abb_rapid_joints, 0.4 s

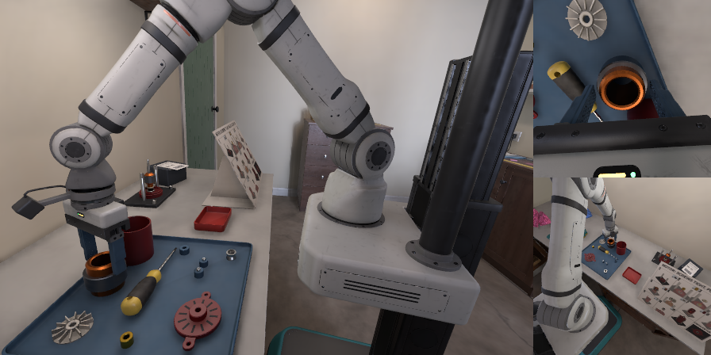R joints -31 41 100 0 39 -46, 531 286 847, 0 0 -100, 98 -22 0, 72. Torso joints 484. Base. Camera 156 613 1164, 19 -93 -31, -97 -22 6
MoveAbsJ [-31.3,40.6,100.2,-0.2,39.4,-45.9], vmax, fine, tool0;
g_MoveTo 72.2;
Set_torso [484.3];
Set_base [0.0,0.0,0.0];

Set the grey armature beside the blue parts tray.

MoveAbsJ [-31.2,38.8,100.1,-0.2,41.3,-46.0], vmax, fine, tool0;
